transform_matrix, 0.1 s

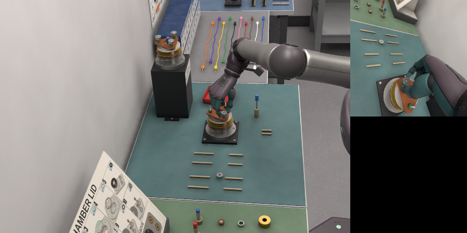R 552 -24 125, 0 0 -100, 62 79 0, 12, tips 15 28 125, 15 66 125, 7 45 69, -10 42 62, -21 41 56. Base. Camera 308 1378 1180, 23 -77 -60, -97 -23 -8
matrix: -0.786 0.618 0.001 0.552 0.618 0.786 0.005 -0.024 0.002 0.004 -1.000 0.125; gripper: 0.012; thumb: 0.015 0.028 0.125; index: 0.015 0.066 0.125; middle: 0.007 0.045 0.069; ring: -0.010 0.042 0.062; little: -0.021 0.041 0.056
base: 0.000 0.000 0.000

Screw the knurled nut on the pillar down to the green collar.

matrix: -0.786 0.619 0.001 0.552 0.619 0.786 0.004 -0.024 0.001 0.004 -1.000 0.125; gripper: 0.011; thumb: 0.004 0.030 0.125; index: 0.026 0.064 0.125; middle: 0.007 0.045 0.068
